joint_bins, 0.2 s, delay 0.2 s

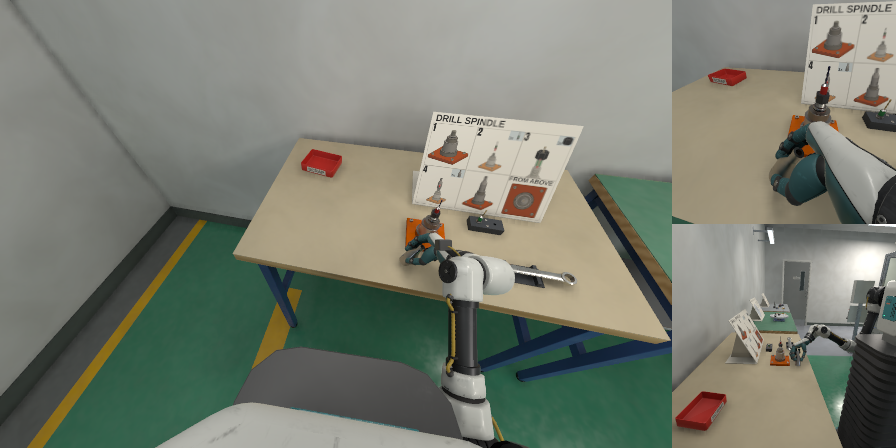R joints 0 4 119 25 -72 26, 460 -148 45, 11 58 -81, 99 -17 1, 23, tips 15 28 124, 24 63 125, 5 69 125, -10 43 56, -22 42 51. Torso joints 391. Base. Camera 73 8 628, 62 9 -78, 14 -99 0

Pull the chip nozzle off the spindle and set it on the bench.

128 128 128 128 128 128 120 128 120 129 128 136 129 129 134 128 128 127 130 128 127 129 128 128 128 128
